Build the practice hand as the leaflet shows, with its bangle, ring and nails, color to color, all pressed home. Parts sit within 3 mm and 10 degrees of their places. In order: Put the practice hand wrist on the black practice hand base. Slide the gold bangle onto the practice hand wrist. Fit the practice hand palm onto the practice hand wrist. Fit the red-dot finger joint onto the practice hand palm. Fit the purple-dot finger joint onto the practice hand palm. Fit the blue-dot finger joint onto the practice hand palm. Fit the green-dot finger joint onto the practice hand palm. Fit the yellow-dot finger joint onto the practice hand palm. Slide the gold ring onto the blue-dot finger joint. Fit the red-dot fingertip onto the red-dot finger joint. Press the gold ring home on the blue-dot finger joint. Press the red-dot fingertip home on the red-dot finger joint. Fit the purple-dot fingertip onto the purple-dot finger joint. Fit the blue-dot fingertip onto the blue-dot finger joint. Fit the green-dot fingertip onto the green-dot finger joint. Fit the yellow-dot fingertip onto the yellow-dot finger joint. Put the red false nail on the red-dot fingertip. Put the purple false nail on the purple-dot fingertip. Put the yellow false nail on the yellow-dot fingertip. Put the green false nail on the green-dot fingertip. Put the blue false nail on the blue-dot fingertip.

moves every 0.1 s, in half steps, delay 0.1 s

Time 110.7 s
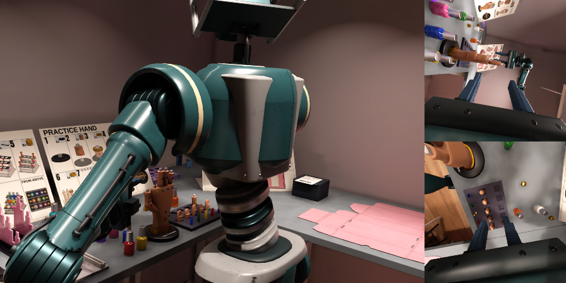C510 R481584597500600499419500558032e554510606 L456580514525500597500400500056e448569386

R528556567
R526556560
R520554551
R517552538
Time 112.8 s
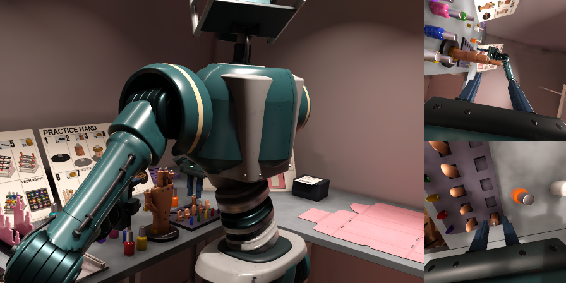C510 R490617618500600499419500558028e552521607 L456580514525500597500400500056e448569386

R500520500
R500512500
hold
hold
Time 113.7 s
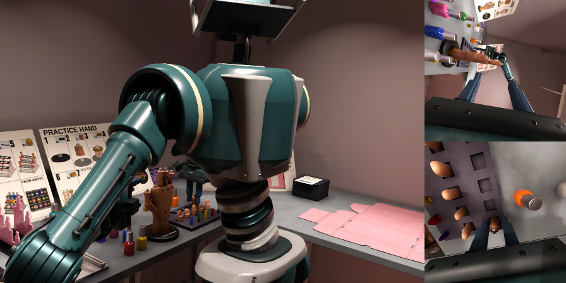C510 R490621618500600499419500558018e551523607 L456580514525500597500400500056e448569386

hold
hold
hold
R500494500
R500486500
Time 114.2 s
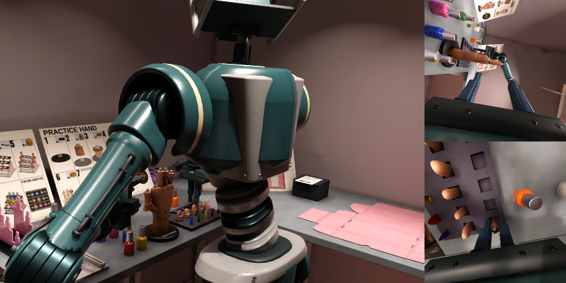C510 R490621618500600499419500558016e551523607 L456580514525500597500400500056e448569386

R498474499
R499466498
R497456497
R494448492
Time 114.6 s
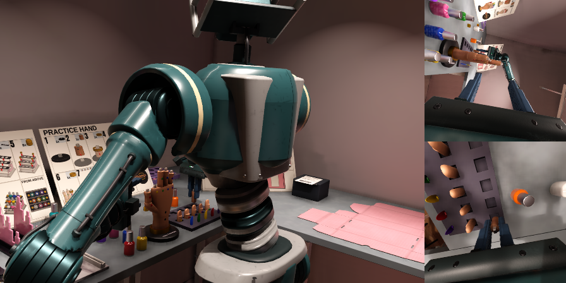C510 R489614617499600500419500558016e554520607 L456580514525500597500400500056e448569386

R485446478
R478450459
R469454444
R463456437e475478502
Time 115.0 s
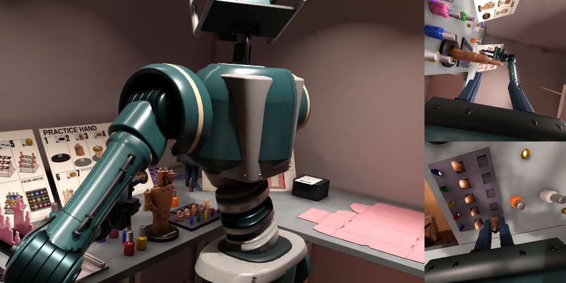C510 R486604611499600500419500558015e555517607 L456580514525500597500400500056e448569386

R459456429e467476502
R457454427e456476501
R457454427
R459456427
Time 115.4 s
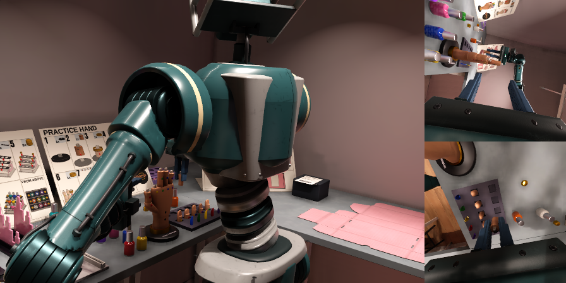C510 R476593594500600500419500558015e546511607 L456580514525500597500400500056e448569386

R461460428
R460460425
R458464423
R456468422500502500500e432474484
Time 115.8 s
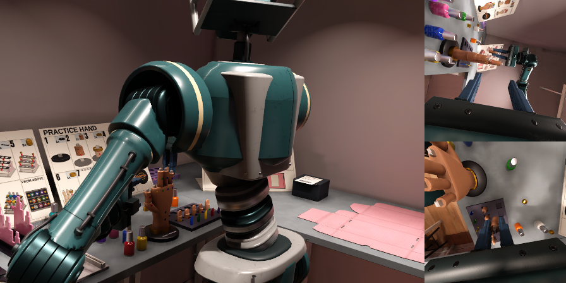C510 R468585581500600500419500558015e538509606 L456580514525500597500400500056e448569386

R454470422
R456472422
R458476423498502499500
R464478424
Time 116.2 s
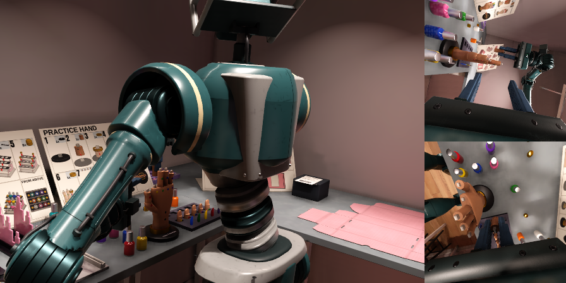C510 R458579562500600500420500559015e519503601 L456580514525500597500400500056e448569386

R478484432
R496492443
R516498457e486488490
R528502466
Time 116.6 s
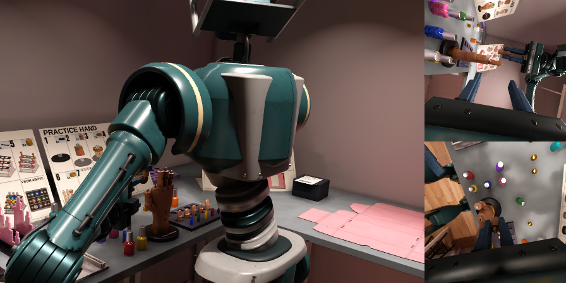C510 R455576550500600499420500560015e511502598 L456580514525500597500400500056e448569386

R529508475
R526512480
R520514489
R512510495
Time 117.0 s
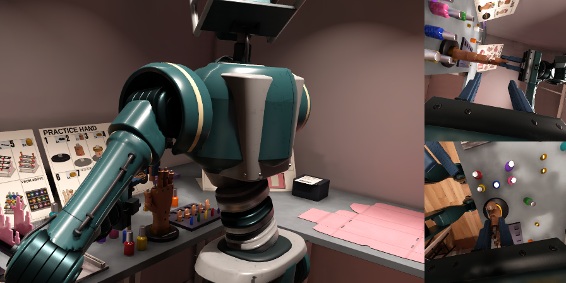C510 R462578545500600499420500560015e511501597 L456580514525500597500400500056e448569386

R506508500
hold
R502502501
hold
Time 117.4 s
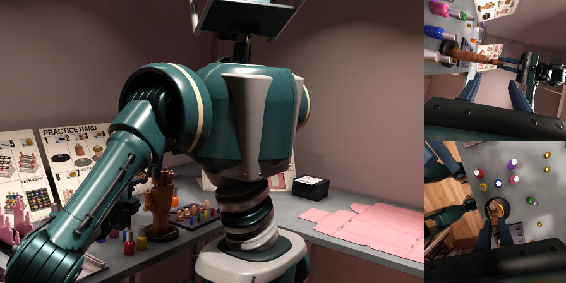C510 R463580545500600499420501560015e511502598 L456580514525500597500400500056e448569386

hold
R502500501
R501502502
R501504504
R501506504
R501508504
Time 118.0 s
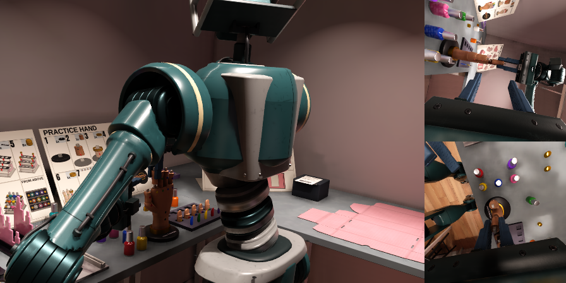C510 R463580545500600499420501560015e512502598 L456580514525500597500400500056e448569386

R501510502
R499510502
R502508501
hold
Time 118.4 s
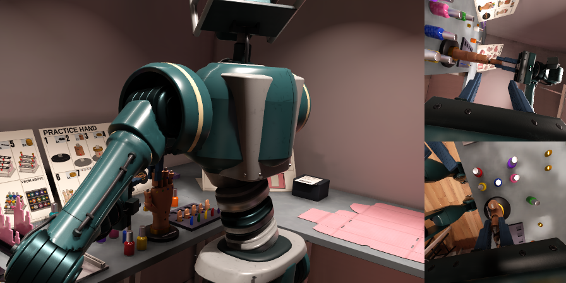C510 R463581546500600499420501560015e512503598 L456580514525500597500400500056e448569386

hold
hold
R499504502
R500506500
R500508500
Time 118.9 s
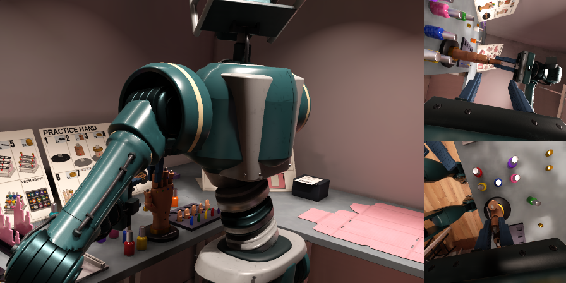C510 R463583546500600499420501560015e512504598 L456580514525500597500400500056e448569386

R498508501
R498510501
R499512502
R499514502
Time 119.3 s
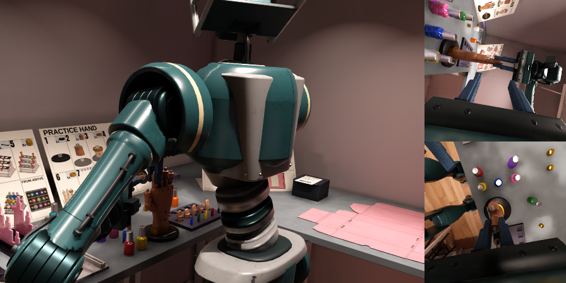C510 R463583545500600499420501560015e511504598 L456580514525500597500400500056e448569386

R499516502
hold
R499518502
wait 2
R499516502
R499514502
R499510502
R499508504
R499504504
R501500504
hold
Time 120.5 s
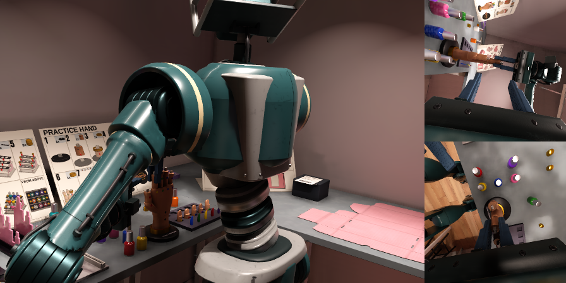C510 R463583545500600499420501560015e512504598 L456580514525500597500400500056e448569386

R499498502
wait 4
R499500502
hold
hold
R499502502502500501515
R499502502502500501513
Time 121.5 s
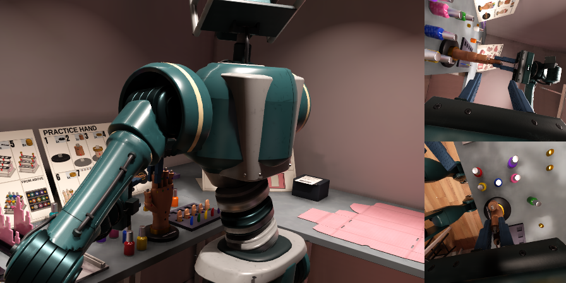C510 R463583545500600499420501560015e511504598 L456580514525500597500400500056e448569386

hold
hold
hold
hold
R500492500
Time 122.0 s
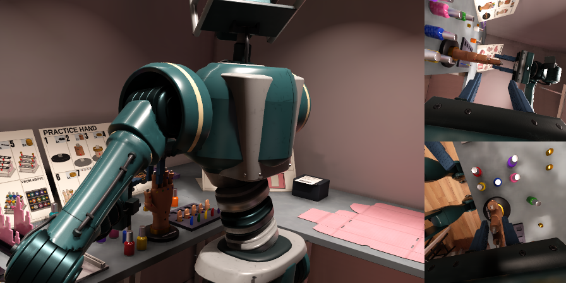C510 R463583546500600500420500560028e511504598 L456580514525500597500400500056e448569386

R500484500
R500472500
R498460499
R492452498
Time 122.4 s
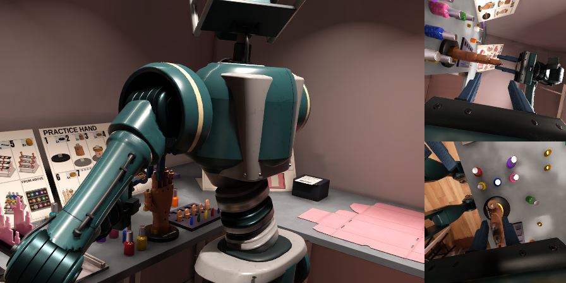C510 R463579546500600500420500560028e513501598 L456580514525500597500400500056e448569386

R484448498500502500510e502470492
R472458497498506501500e492476490
R458474495497512503500e485488488
R441494497494520507500e474502487
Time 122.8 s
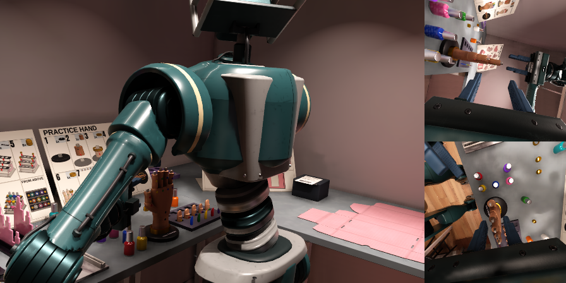C510 R460570545499600499421500561037e512497597 L456580514525500597500400500056e448569386

R428510498494526509500
R418520497493530511500
R416530497493530513500
R416530499491532512500
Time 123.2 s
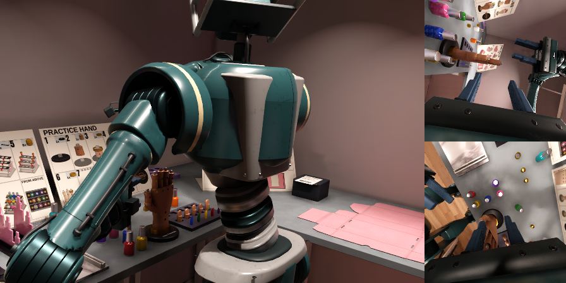C510 R443571545492600495435499576038e503501592 L456580514525500597500400500056e448569386

R418530499491532512500
R418534497493528511500
R420540496495524511500
R423544494496518509500
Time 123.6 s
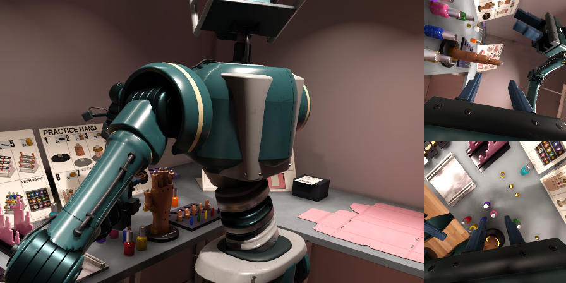C510 R427577544484598492451499587038e497506589 L456580514525500597500400500056e448569386

R423548492496514507500
R423552488497510505500
R424554484499510504500
R427554485499508504500
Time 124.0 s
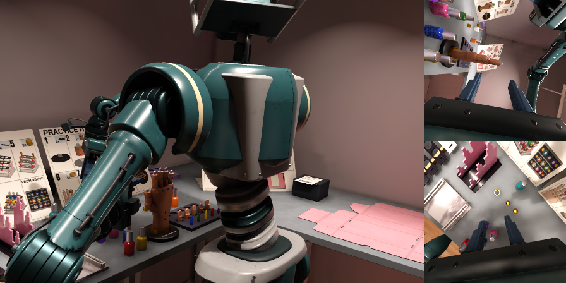C510 R409589542478597491462500593038e484517578 L456580514525500597500400500056e448569386

R433556489499508504500
R444556494499506504500
R456554493499504504500
R473552493
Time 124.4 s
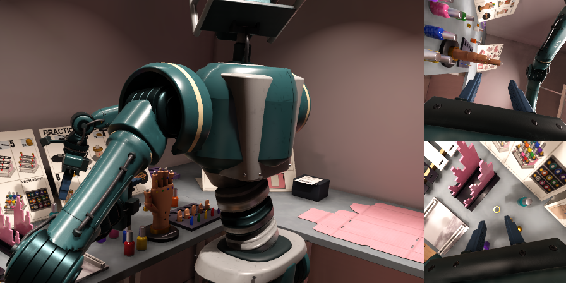C510 R395600540476597491468501595038e477528565 L456580514525500597500400500056e448569386

R487550495499502502500
R494546498
R498542499
R500530500
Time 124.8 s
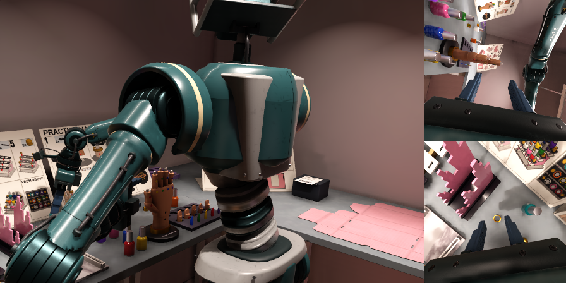C510 R393609539475596491469501595038e476533561 L456580514525500597500400500056e448569386

R500518500
hold
hold
hold
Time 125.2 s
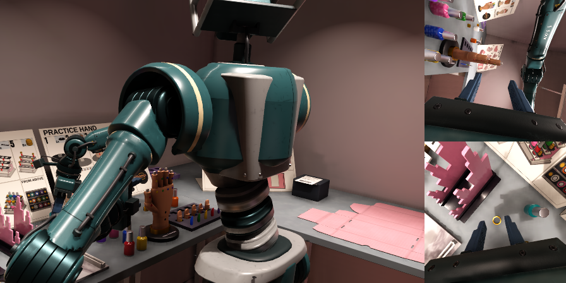C510 R393614539475596491469501595038e476536559 L456580514525500597500400500056e448569386

R500504500500500500494
R500510500
R502518499
R502524501
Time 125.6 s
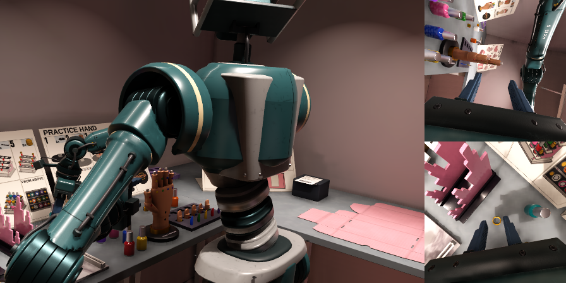C510 R393616539475596491469501595032e476537559 L456580514525500597500400500056e448569386

R502526501
R500524500
R498524499
R498522499
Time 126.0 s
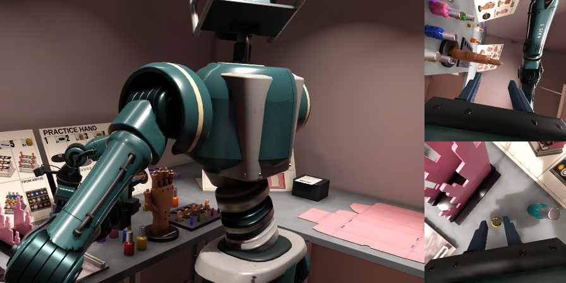C510 R393621539475596491469501595032e476540557 L456580514525500597500400500056e448569386

R500520500
R502518501
R499512502
R500506500
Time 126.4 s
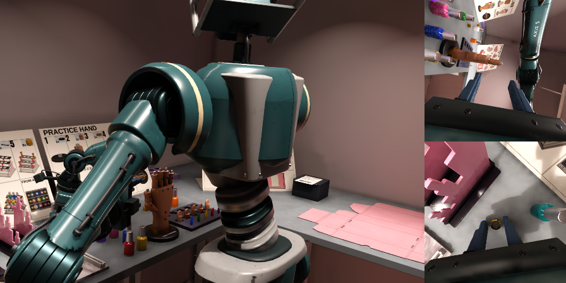C510 R393625540475596491469501595032e476543554 L456580514525500597500400500056e448569386

R500502500
hold
hold
hold
R500500500500500500481
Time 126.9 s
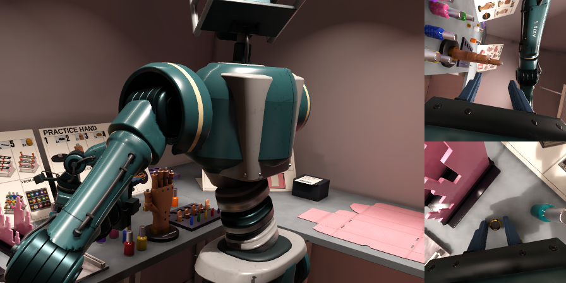C510 R393625540475596491469501595032e476543553 L456580514525500597500400500056e448569386

hold
hold
hold
hold
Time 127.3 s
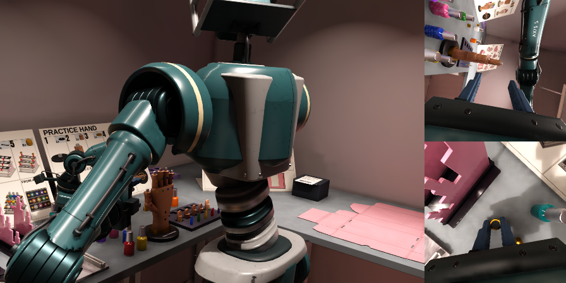C510 R393625540475596491469501595020e476543553 L456580514525500597500400500056e448569386

R500500500500500500493
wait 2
R502494501
R502486501
R502472501
R502460499
R504448501
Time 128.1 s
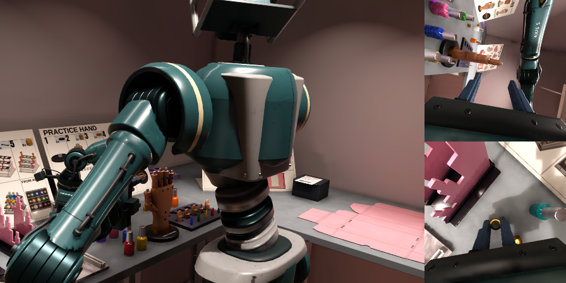C510 R393621540475596491469501595020e476539558 L456580514525500597500400500056e448569386

R508440502
R517432506
R530428512e518438556
R543424517
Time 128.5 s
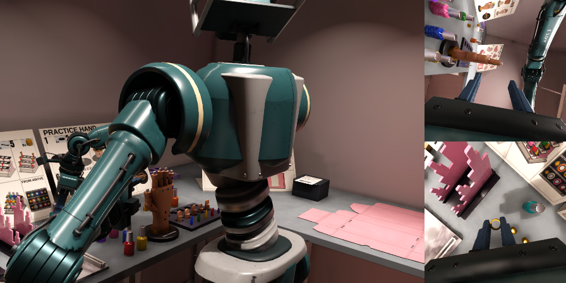C510 R396608540475596491469501595020e479528568 L456580514525500597500400500056e448569386

R553424520
R558424517500496500500
R560430514501492498500
R566440515501488498500
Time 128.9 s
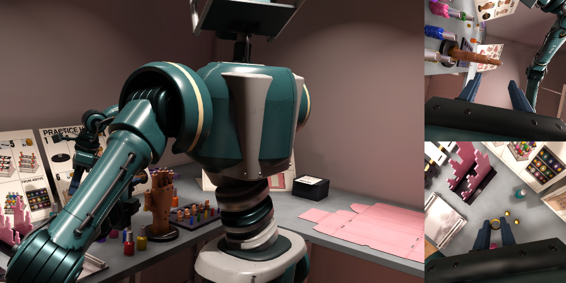C510 R407592544474596491467500594020e487515581 L456580514525500597500400500056e448569386

R568450518499482498500
R575460522499474498500
R579466523500470500500
R579470523500470500500
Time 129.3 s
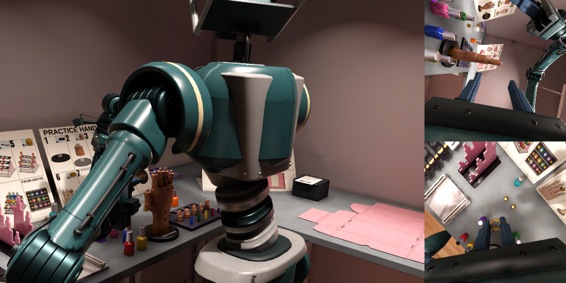C510 R422581548477596487453500588020e500509592 L456580514525500597500400500056e448569386

R579470521501468498500
R583472522499468498500
R583472522498468499500
R583470522500470500500e575486528
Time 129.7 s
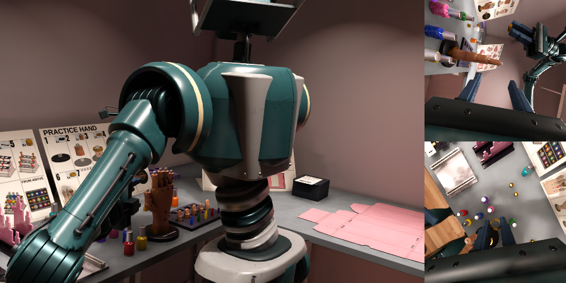C510 R440575553480596482435500576020e516507601 L456580514525500597500400500056e448569386

R580470519501472498500
R576474512501476498500
R567482503501482498500
R561494497501490498500
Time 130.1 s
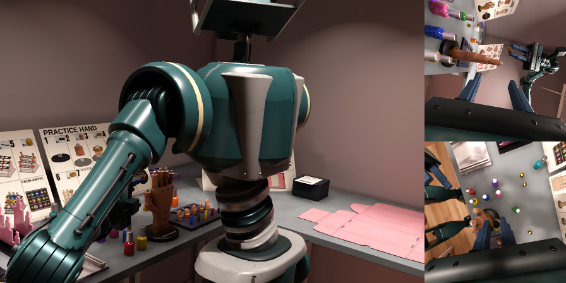C510 R456569555483596479422500562020e531505605 L456580514525500597500400500056e448569386

R552502493
R543510493498498499500
R535514495
R524514496
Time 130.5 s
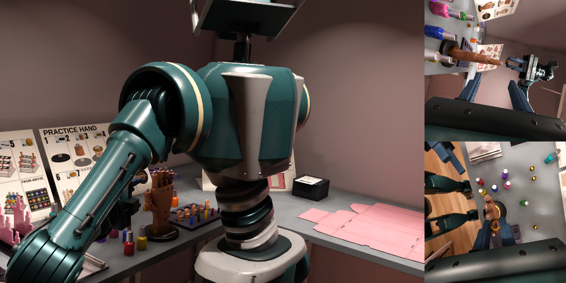C510 R467570554484596478420500560020e539506606 L456580514525500597500400500056e448569386

R515512498
R506510500
R502508501
hold
